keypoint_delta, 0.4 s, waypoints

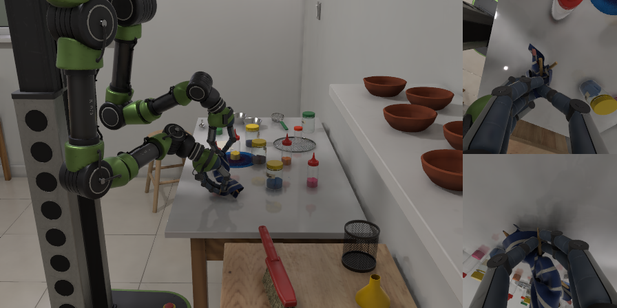R -45 692 1437, 36 91 23, -92 29 27, 1, tips 0 -11 145, 12 8 147, -12 8 147. L -38 595 1511, 0 99 -11, 92 4 38, 0, tips 0 4 142, 12 -3 144, -12 -6 145. Base. Camera 728, 0 37 93, 100 1 0

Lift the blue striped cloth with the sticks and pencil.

R500500500496501501504499499t500506498i500496498m500495498 L500500500t500495498i500503499m500507497 B500500500
